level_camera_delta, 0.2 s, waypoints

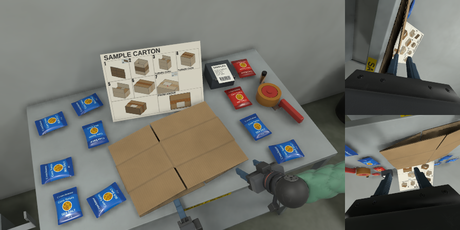R 269 931 485, -35 64 68, -89 0 -46, 60. L 35 1058 404, -36 4 93, -20 -98 -4, 22. Base. Camera 1110, 1 80 60, 100 -2 0

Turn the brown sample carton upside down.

R500500500 L510513514506500502500 B500500500
